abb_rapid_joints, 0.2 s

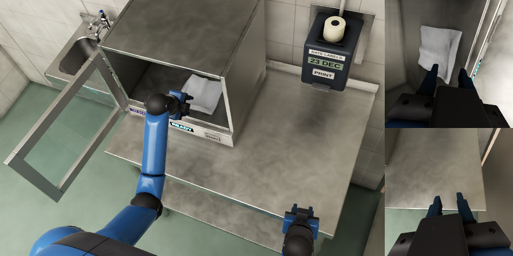R joints -4 -5 134 4 -85 -5, 510 -170 105, 70 12 -70, 17 -99 0, 34. L joints 11 37 90 7 -92 -99, 721 318 159, 58 0 -82, -82 0 -58, 46. Torso joints 639. Camera 77 -229 1325, 41 35 -84, 42 -89 -17
T_ROB_R: MoveAbsJ [-4.0,-4.8,134.4,4.2,-84.5,-4.5], vmax, fine, tool0;
T_ROB_R: g_MoveTo 34.5;
T_ROB_L: MoveAbsJ [11.4,36.5,89.9,6.8,-91.8,-99.2], vmax, fine, tool0;
T_ROB_L: g_MoveTo 46.2;
Set_torso [639.0];

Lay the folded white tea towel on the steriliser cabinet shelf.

T_ROB_L: MoveAbsJ [10.2,42.4,77.0,5.0,-91.7,-99.0], vmax, fine, tool0;
